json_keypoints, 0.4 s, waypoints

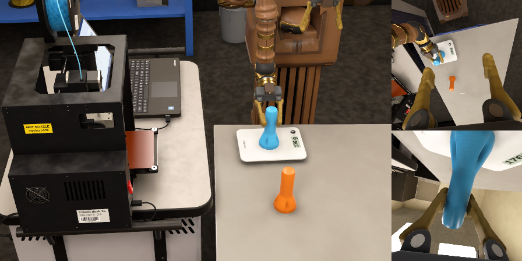R 529 -152 64, 91 0 -42, 0 100 0, 32. L 431 -1 354, 0 0 -100, 0 100 0, 100. Camera 2094 -467 1260, -79 3 -61, 5 100 -1
{"right": {"points": [419.6, -151.7, 114.3, 528.5, -178.2, 64.0, 528.6, -126.0, 63.9]}, "left": {"points": [431.0, -1.1, 474.2, 430.9, 59.3, 354.5, 430.8, -60.7, 354.0]}}

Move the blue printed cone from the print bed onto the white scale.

{"right": {"points": [419.5, -151.5, 114.0, 528.2, -198.1, 63.6, 528.4, -105.8, 63.1]}, "left": {"points": [430.8, -1.1, 474.2, 430.8, 59.2, 354.4, 430.7, -60.8, 354.0]}}
